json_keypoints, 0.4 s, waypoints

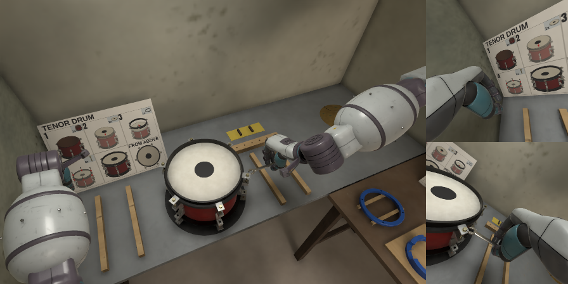R 532 -285 196, 9 -7 -99, 92 -39 11, 5, tips 21 45 153, 30 70 155, 6 70 154. L 973 261 181, 0 0 -100, -100 -8 0, 6, tips 21 -45 154, 30 -71 155, 6 -72 154. Base. Camera 323 218 877, 47 -47 -75, -71 -70 0
{"right": {"points": [520.4, -277.3, 315.1, 520.3, -280.4, 194.5, 543.0, -289.9, 197.3], "thumb": [21.1, 45.0, 153.0], "index": [29.6, 70.0, 154.7], "middle": [5.9, 70.2, 154.2]}, "left": {"points": [972.5, 260.9, 301.1, 959.6, 259.6, 181.0, 985.9, 261.7, 181.1], "thumb": [21.2, -44.6, 153.6], "index": [29.8, -71.3, 154.5], "middle": [5.9, -71.6, 154.2]}, "base": [0.0, 0.0, 0.000]}

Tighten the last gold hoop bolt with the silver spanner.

{"right": {"points": [521.8, -273.1, 313.1, 523.9, -277.0, 192.7, 542.3, -284.7, 195.0], "thumb": [22.2, 52.9, 150.8], "index": [29.4, 64.3, 152.7], "middle": [5.9, 68.2, 154.2]}, "left": {"points": [972.7, 259.2, 301.2, 959.7, 258.5, 181.1, 986.3, 260.7, 181.2], "thumb": [21.0, -44.0, 153.6], "index": [29.8, -70.8, 154.8], "middle": [5.9, -71.7, 154.3]}, "base": [0.7, 0.1, 0.000]}
